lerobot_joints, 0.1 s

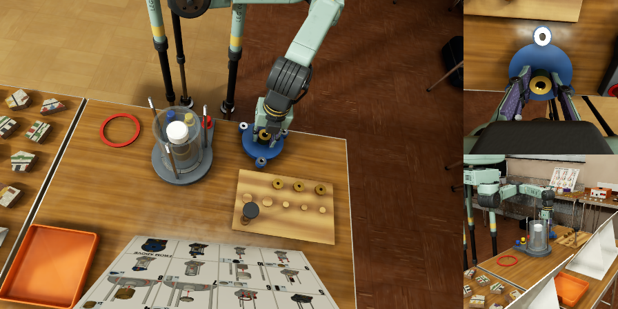R joints -105 92 87 128 86 91 157, 510 248 809, 0 0 -100, 0 -100 0, 35. Torso joints 613. Base. Camera 883 134 1457, -43 4 -90, -8 99 8
{"j1.pos": -105.5, "j2.pos": 92.4, "j3.pos": 87.0, "j4.pos": 128.4, "j5.pos": 86.4, "j6.pos": 90.8, "j7.pos": 156.8, "grip.pos": 29, "t1.pos": 612.5, "forward.pos": 0.0, "left.pos": 0.0, "turn_left.pos": 0.0}

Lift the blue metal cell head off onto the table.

{"j1.pos": -105.5, "j2.pos": 92.1, "j3.pos": 87.8, "j4.pos": 128.4, "j5.pos": 87.1, "j6.pos": 90.5, "j7.pos": 156.8, "grip.pos": 21, "t1.pos": 612.8, "forward.pos": -0.1, "left.pos": 0.0, "turn_left.pos": 0.0}
